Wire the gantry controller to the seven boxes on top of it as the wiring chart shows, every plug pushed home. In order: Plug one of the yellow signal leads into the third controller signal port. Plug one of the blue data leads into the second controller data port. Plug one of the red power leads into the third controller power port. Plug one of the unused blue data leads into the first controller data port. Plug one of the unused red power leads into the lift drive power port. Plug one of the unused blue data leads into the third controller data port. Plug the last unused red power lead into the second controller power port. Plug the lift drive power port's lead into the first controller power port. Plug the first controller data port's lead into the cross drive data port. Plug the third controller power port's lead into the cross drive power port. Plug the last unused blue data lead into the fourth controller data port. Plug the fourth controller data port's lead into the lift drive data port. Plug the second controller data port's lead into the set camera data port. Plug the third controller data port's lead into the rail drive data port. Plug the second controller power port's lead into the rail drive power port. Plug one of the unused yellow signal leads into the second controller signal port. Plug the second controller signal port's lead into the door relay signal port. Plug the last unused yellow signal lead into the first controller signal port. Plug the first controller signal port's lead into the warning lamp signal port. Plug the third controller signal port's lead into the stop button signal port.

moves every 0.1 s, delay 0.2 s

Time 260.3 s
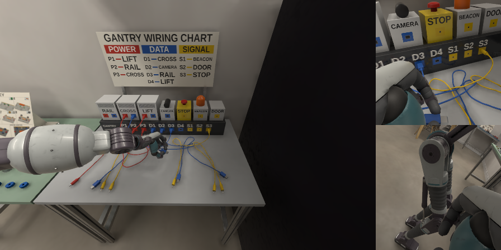C536 R619650193500600496400500501012t524536633i526581636m508554593e641500145 L469633363546589494485501401002t519459633i528428636m509444578e348553278 E500537

L493502490499519499500
L493505491499518500500
L494507491499518500500t504483491e500507500
L494508491499519500500e499524497
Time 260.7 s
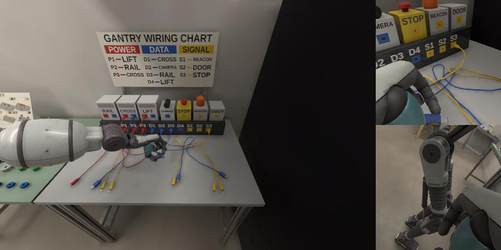C536 R619650194500600496400500501012t524536633i526581636m508554593e641500145 L466635358543588480458500409002t519459633i528428636m509444578e347546278 E500537

L494514491499516500500e499530496
L495520494500512500500e501526498
L498525496500507500500e504520502
L500522499t503485493i503517490e504514503
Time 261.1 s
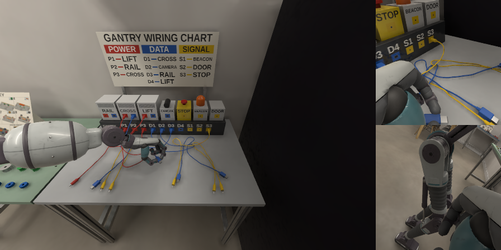C536 R619650194500600496400500501012t524536633i526581636m508554593e641500145 L463640354537588471438499421002t518459633i528428636m509444578e347556277 E500537

L500518500t503483491i503518488e503508503
L500513500t503487494i503515491m500500499e502505502
L500507500500500500500t504491496i503511493e502503502
Lt504493497i502509494e501501501
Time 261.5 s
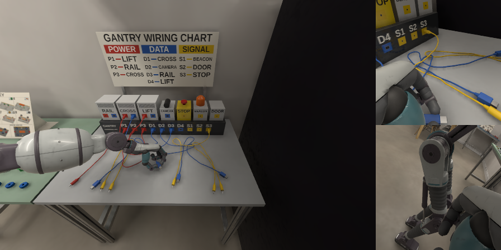C536 R619650194500600496400500501012t524536633i526581636m508554593e641500145 L463648353536588470437500423002t518459632i527428636m509444578e348560278 E500537

hold
Li501508495
hold
L500501500
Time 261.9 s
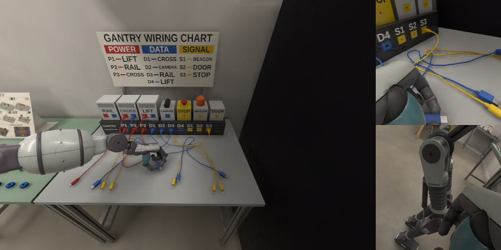C536 R619650194500600496400500501012t524536633i526581636m508554593e641500145 L463649353536588470436499423003t519460632i528429636m509444578e349560278 E500537

L499503500
L499504500
L500505501
L501505501
L501505500
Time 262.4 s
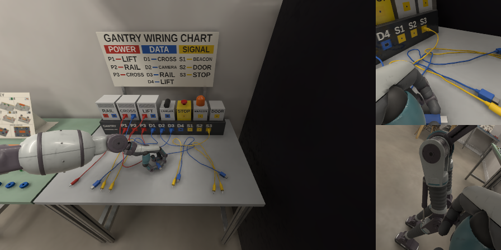C536 R619650194500600496400500501012t524536633i526581636m508554593e641500145 L463650353536588470436499423003t519460632i528429636m509444578e349561279 E500537

L500505500
L499505501
L500500500t503490496i501510495m500500501
Lt503489496
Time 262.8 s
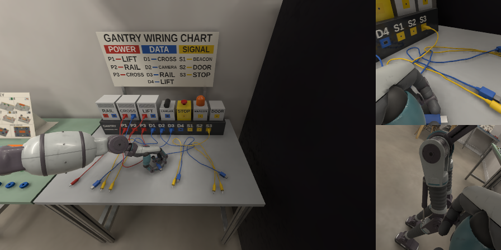C536 R619650194500600496400500501012t524536633i526581636m508554593e641500145 L463652353536588470436499423003t519460632i528429635m509444578e349562279 E500537

Li502511494
Li502511494
hold
hold
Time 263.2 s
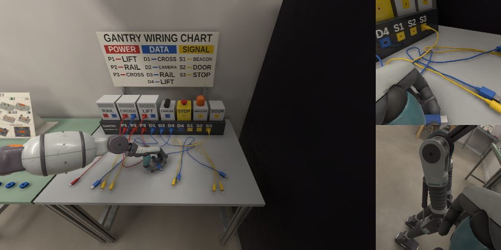C536 R619650194500600496400500501012t524536633i526581636m508554593e641500145 L463652353536588470436499423003t519460632i528429635m509444578e349562279 E500537

Lt501492497i501508496
L499500500t501497499i501503499
Lt501500500i501500500
Lt500501500i500499500
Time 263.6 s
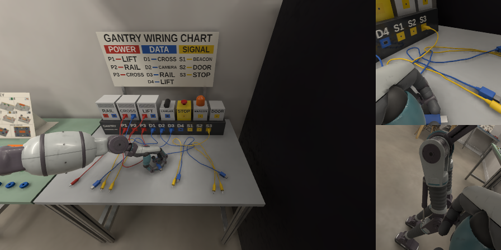C536 R619650194500600496400500501012t524536633i526581636m508554593e641500145 L463652353536588470436499423003t518460632i527429636m509444578e349562279 E500537

Lt501501500
Lt500502500i499499500
Lt501503500i500497500
Lt502508502i499490499m500501504
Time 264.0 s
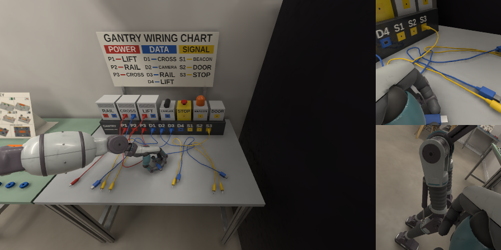C536 R619650194500600496400500501012t524536633i526581636m508554593e641500145 L463652353536588470436499423005t518461633i528427636m509444578e349562279 E500537

Lt504507501i499490499m500502508
Lt504504500m500502509
Lt503499499i499498500m500501509
Lm500500506
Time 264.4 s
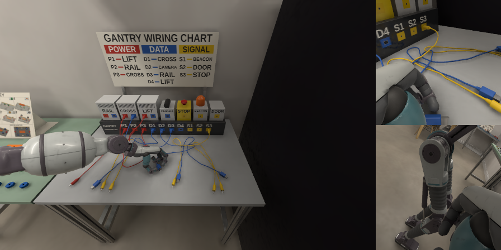C536 R619650194500600496400500501012t524536633i526581636m508554593e641500145 L463652353536588470436499423016t521468634i527418635m509446584e349562279 E500537

Lt501498500m499499504
Lm499499502
hold
L501496500m500500501
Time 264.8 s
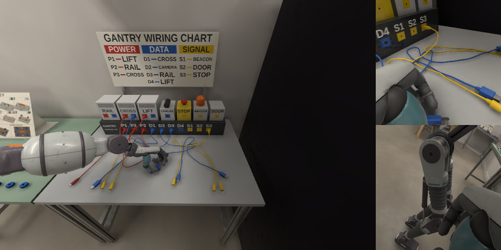C536 R619650194500600496400500501012t524536633i526581636m508554593e641500145 L463652353536588470436499423015t524467633i526417635m508446592e349562279 E500537

L501492500
L500486500
L498483501
L493482506500501500500
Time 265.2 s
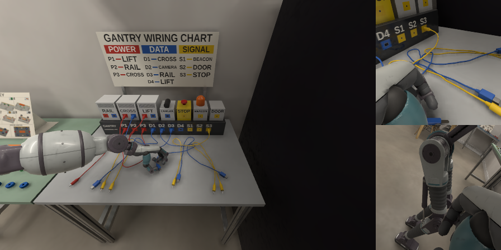C536 R619650194500600496400500501012t524536633i526581636m508554593e641500145 L463650353536588470437499423014t524466633i526417635m508446593e349561278 E500537

L487485512
L482493515500501499500
L481500516
L484504513e500501500
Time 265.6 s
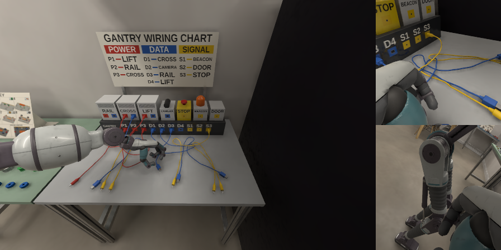C536 R619650194500600496400500501012t524536633i526581636m508554593e641500145 L460643357536588470436500423014t524466633i526417635m508446593e347559277 E500537

L490501509
L495500504
hold
hold
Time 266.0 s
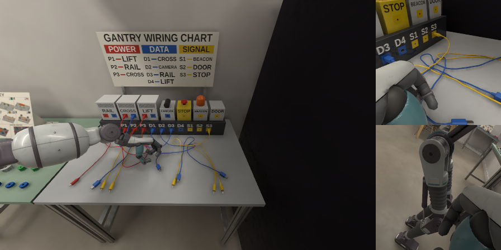C536 R619650194500600496400500501012t524536633i526581636m508554593e641500145 L454643361536588469435500424014t524466633i526417635m508446593e347560276 E500537

hold
L506494500
L514486499
L526475498
L535468496500499500500
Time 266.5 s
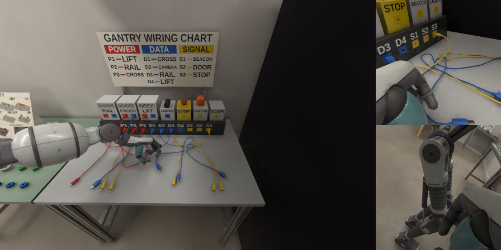C536 R619650194500600496400500501012t524536633i526581636m508554593e641500145 L455642361536588469435500424014t524466633i526417635m508446593e348559277 E500537

L544463496e511479519
L550464495500499500500
L556470495
L561480494500499500500e528484534
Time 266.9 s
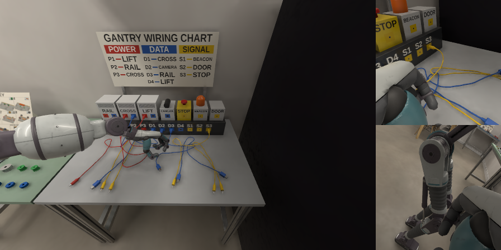C536 R619650194500600496400500501012t524536633i526581636m508554593e641500145 L471628360537588470436500423014t524466633i526417635m508446593e352552285 E500537

L565492494500498500500e534485538
L567501493e540490540
L565512493501499500500e543498539
L562520494501499500500
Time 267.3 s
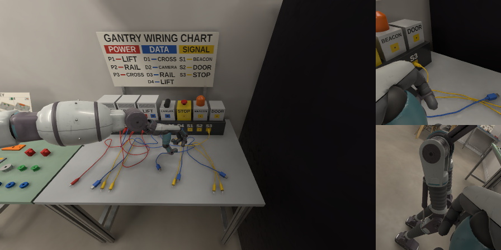C536 R619650194500600496400500501012t524536633i526581636m508554593e641500145 L493621358537588470438500422014t524466633i526417635m508446593e362547296 E500537

L556526494
L549531494
L537534493501498499500e529528516
L527535492
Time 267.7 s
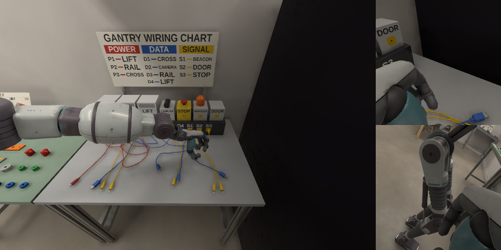C536 R619650194500600496400500501012t524536633i526581636m508554593e641500145 L522630355536588471438499421014t524466633i526417635m508446593e384551314 E500537

L516527493
L507517495
L502507498
hold
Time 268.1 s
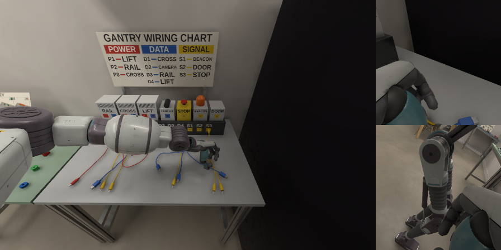C536 R619650194500600496400500501012t524536633i526581636m508554593e641500145 L533642352537588472439500420014t524466633i526417635m508446593e390561317 E500537

hold
hold
hold
L504501497
L509502493
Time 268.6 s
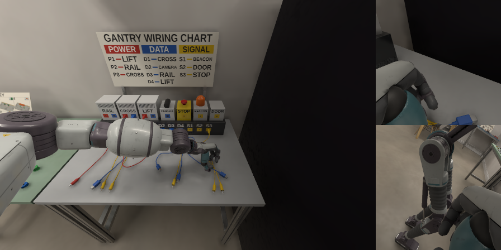C536 R619650194500600496400500501012t524536633i526581636m508554593e641500145 L533643352538588472440501420014t524466633i526417635m508446593e390562317 E500537

L517503486500501501500
L522504483499502501500e515509506
L520511485e515511505
L513519491e511515502
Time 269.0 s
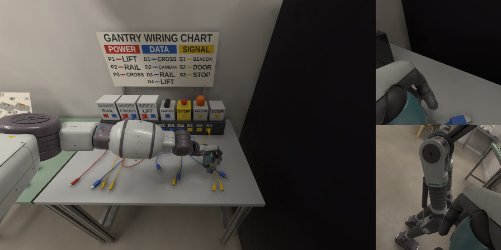C536 R619650194500600496400500501012t524536633i526581636m508554593e641500145 L537644349537588472439500421014t524466633i526417635m508446593e393564318 E500537

L506520497e507515500
L504515500e505511500
L502509501
L501506501
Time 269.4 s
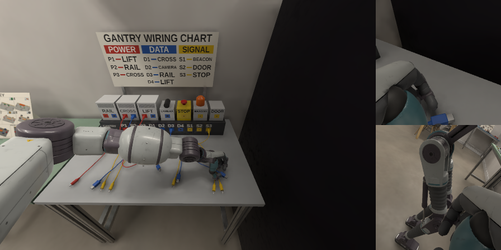C536 R619650194500600496400500501012t524536633i526581636m508554593e641500145 L543650345536588470438499422014t524466633i526417635m508446593e398570319 E500537

hold
hold
hold
hold
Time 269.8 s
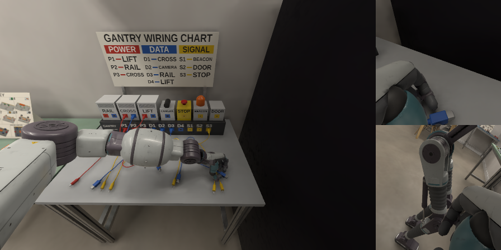C536 R619650194500600496400500501012t524536633i526581636m508554593e641500145 L543653345536588470438499421015t524466633i526417635m508446593e399572319 E500537

Lt500497500i500503500
Lt500495500i501505500
hold
Li500505500
Li500505500
Li500505500
